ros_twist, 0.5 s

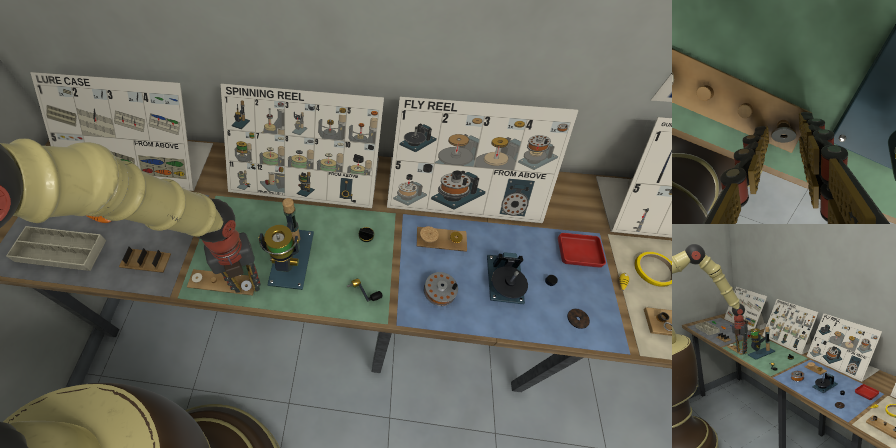R 397 -299 30, 0 -1 -100, 18 -98 1, 31. Base. Camera -58 -470 932, 54 -7 -84, -17 -99 -2

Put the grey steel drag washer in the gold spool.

twist: {linear: {x: 0.000, y: -0.001, z: -0.004}, angular: {x: 0.00, y: 0.00, z: 0.00}}
gripper: {position: 0.031}
cmd_vel: {linear: {x: 0.000, y: 0.000}, angular: {z: 0.000}}
